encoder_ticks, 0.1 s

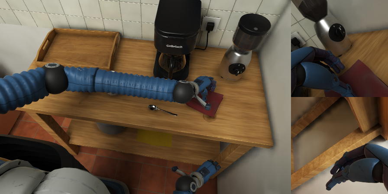R joints -35 12 22 111 -31 -37 55, 320 -635 615, 21 -37 -91, 70 -59 40, 15, tips 15 27 144, 23 56 142, 6 56 142, -11 57 138. L joints 61 -19 -91 69 12 -56 85, 584 -566 878, 15 -37 -92, -87 39 -30, 64, tips 15 -3 143, 23 -81 142, 6 -82 142, -11 -82 138. Torso joints 472. Camera 29 -385 1667, 53 11 -84, 17 -99 -2
1647,2185,2294,3316,1700,1629,2669,15,15,27,144,23,56,142,6,56,142,-11,57,138,2744,1835,1008,2837,2181,1414,3013,64,15,-3,143,23,-81,142,6,-82,142,-11,-82,138,472

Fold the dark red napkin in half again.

1647,2185,2294,3315,1700,1629,2669,15,15,26,144,23,57,142,6,56,142,-11,57,138,2741,1834,1008,2833,2178,1416,3014,64,15,-1,142,23,-81,143,6,-82,143,-11,-82,138,472
